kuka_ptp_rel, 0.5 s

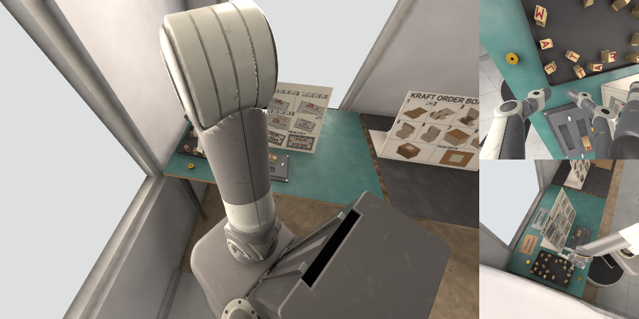R joints -11 7 -31 124 -14 55 39, 450 -144 83, 1 -7 -100, 28 -96 7, 27, tips 0 -27 176, 30 125 157, 0 24 178, -30 125 157. Torso joints 619. Base. Head -42 54. Camera -6 107 679, 43 -40 -81, -68 -74 0

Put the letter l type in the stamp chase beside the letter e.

PTP_REL {A1 1.27, A2 2.48, A3 4.52, A4 -1.53, A5 3.18, A6 -2.28, A7 -21.96}
GRIP(27.5)
